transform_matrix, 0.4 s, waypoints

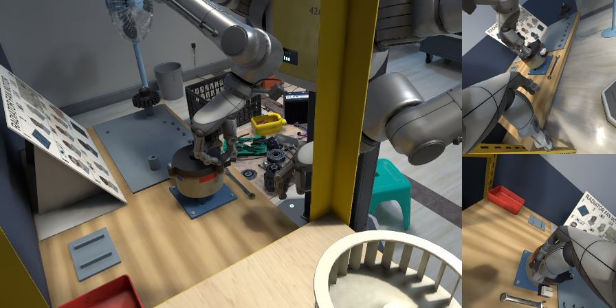R 515 84 107, 0 1 -100, 91 -41 0, 0, tips 18 41 123, 19 59 123, 7 49 68, -11 46 60. L 428 265 67, 0 0 -100, -56 83 0, 104, tips 9 10 133, 26 -112 134, 7 -112 135, -11 -43 71. Base. Camera 901 584 553, -53 -63 -56, -72 69 -8
right matrix: 0.411 0.912 0.003 0.515 0.912 -0.411 0.005 0.084 0.006 0.001 -1.000 0.107; gripper: 0.000; thumb: 0.018 0.041 0.123; index: 0.019 0.059 0.123; middle: 0.007 0.049 0.068; ring: -0.011 0.046 0.060
left matrix: -0.826 -0.564 -0.004 0.428 -0.564 0.826 -0.002 0.265 0.004 0.001 -1.000 0.067; gripper: 0.104; thumb: 0.009 0.010 0.133; index: 0.026 -0.112 0.134; middle: 0.007 -0.112 0.135; ring: -0.011 -0.043 0.071
base: 0.000 0.000 0.000

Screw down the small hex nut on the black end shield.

right matrix: 0.646 0.763 -0.001 0.514 0.763 -0.646 0.001 0.085 0.000 -0.001 -1.000 0.104; thumb: 0.019 0.049 0.120; index: 0.020 0.052 0.120
left matrix: -0.826 -0.564 -0.004 0.429 -0.564 0.826 -0.002 0.265 0.005 0.000 -1.000 0.067; gripper: 0.103; thumb: 0.009 0.009 0.134; middle: 0.007 -0.113 0.135
